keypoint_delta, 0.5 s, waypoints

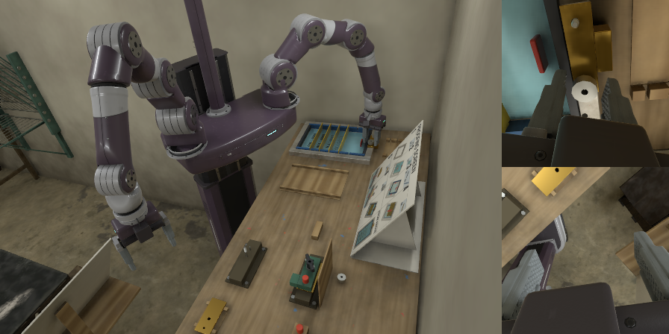R -334 607 540, 0 100 0, -82 0 -58, 94. L 385 853 1245, 0 100 0, 74 0 -67, 38. Base. Camera 904, -9 59 80, 99 15 0

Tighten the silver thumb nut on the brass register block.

R500500500500500500500500500 L500500500490500510511500492 B500500500
